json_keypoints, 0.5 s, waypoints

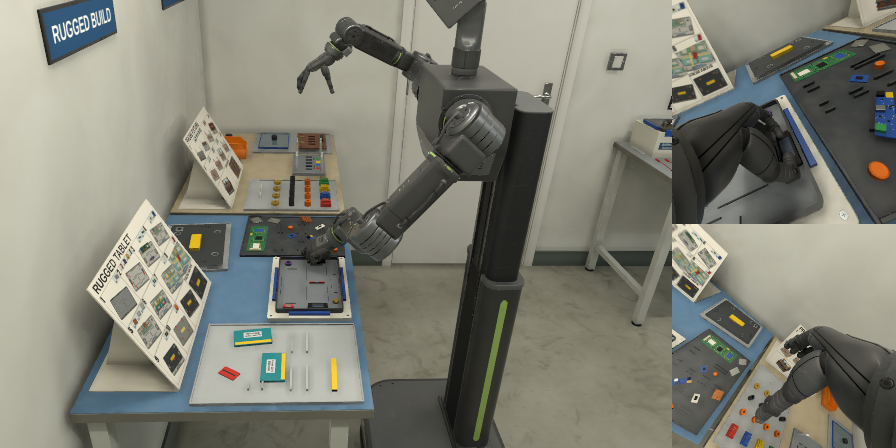R 394 -410 464, 0 0 -100, 100 0 0, 81, tips 13 -10 103, 18 89 104, 3 89 105, -11 90 102, -24 88 86. L 392 -120 24, 1 -36 -93, -100 -3 0, 12, tips 14 -22 90, 14 -58 92, 6 -36 62, -8 -34 55, -18 -33 50. Base. Camera 434 1302 875, -6 -89 -46, -100 5 3
{"right": {"points": [394.5, -410.8, 583.5, 343.9, -410.5, 463.6, 444.5, -410.4, 463.4], "thumb": [12.5, -10.3, 103.3], "index": [17.7, 89.0, 104.3], "middle": [3.3, 89.5, 105.3], "ring": [-10.5, 89.9, 102.2], "little": [-23.7, 87.8, 85.8]}, "left": {"points": [390.4, -77.7, 135.7, 375.4, -120.9, 23.7, 407.8, -119.8, 23.6], "thumb": [14.3, -22.2, 90.5], "index": [14.2, -58.1, 91.7], "middle": [5.7, -36.3, 62.2], "ring": [-8.5, -33.8, 55.5], "little": [-18.3, -32.9, 49.6]}, "base": [0.0, 0.0, 0.000]}

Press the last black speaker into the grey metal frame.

{"right": {"points": [394.4, -410.4, 583.7, 343.8, -410.1, 463.8, 444.4, -410.0, 463.5]}, "left": {"points": [390.2, -82.5, 130.4, 375.4, -120.1, 16.3, 406.9, -119.0, 16.2], "thumb": [13.8, -21.4, 90.6], "index": [14.4, -55.3, 91.5], "middle": [4.7, -36.3, 62.2], "ring": [-9.3, -33.8, 54.9], "little": [-17.3, -32.9, 49.6]}}
